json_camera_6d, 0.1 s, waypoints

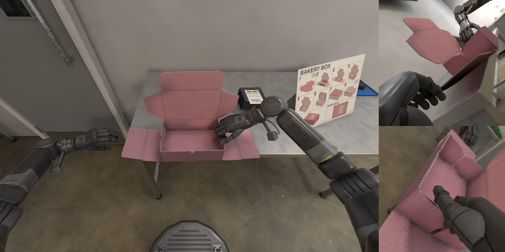R 175 52 664, -2 56 83, -100 -4 1, 0, tips 64 95 80, 22 71 100, 5 73 105, -13 68 101, -31 61 87. L -352 82 696, 62 21 76, -70 59 40, 57, tips 15 -12 124, 21 -84 125, 4 -84 125, -13 -85 122, -28 -87 109. Base. Head 0 48. Camera 1397, 0 -65 -76
{"right": {"position": [0.175, 0.052, 0.664], "rotation": [-0.043, 0.827, -0.560, -0.999, -0.044, 0.011], "gripper": 0.000, "thumb": [0.064, 0.095, 0.080], "index": [0.022, 0.071, 0.100], "middle": [0.005, 0.073, 0.105], "ring": [-0.013, 0.068, 0.101], "little": [-0.031, 0.061, 0.087]}, "left": {"position": [-0.352, 0.082, 0.696], "rotation": [0.362, 0.778, -0.513, -0.698, 0.591, 0.404], "gripper": 0.057, "thumb": [0.015, -0.012, 0.124], "index": [0.021, -0.084, 0.125], "middle": [0.004, -0.084, 0.125], "ring": [-0.013, -0.085, 0.122], "little": [-0.028, -0.087, 0.109]}, "base": [0.000, 0.000, 0.000], "head": [-0.001, 0.839]}

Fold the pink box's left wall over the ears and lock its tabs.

{"right": {"position": [0.177, 0.059, 0.670], "rotation": [-0.039, 0.814, -0.579, -0.999, -0.031, 0.024], "gripper": 0.000, "thumb": [0.065, 0.095, 0.080], "index": [0.023, 0.070, 0.100], "middle": [0.005, 0.073, 0.105], "ring": [-0.013, 0.069, 0.101], "little": [-0.030, 0.061, 0.086]}, "left": {"position": [-0.342, 0.089, 0.704], "rotation": [0.351, 0.785, -0.511, -0.709, 0.579, 0.402], "gripper": 0.061, "thumb": [0.015, -0.009, 0.124], "index": [0.021, -0.085, 0.125], "middle": [0.004, -0.085, 0.125], "ring": [-0.013, -0.085, 0.122], "little": [-0.028, -0.087, 0.110]}, "base": [0.000, 0.000, 0.001], "head": [-0.003, 0.837]}
